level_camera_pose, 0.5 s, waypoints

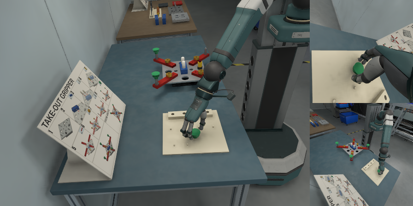R 90 606 611, 0 100 0, -79 0 -62, 49, tips 15 15 124, 24 79 125, 6 79 125. Base. Camera 642, -7 59 80, 99 11 0
R523651403500600500421500438049t500500500i500500500m500500500 B500500500

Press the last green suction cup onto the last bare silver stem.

R522652403500600500421500438038t500507500i500493500m500494500
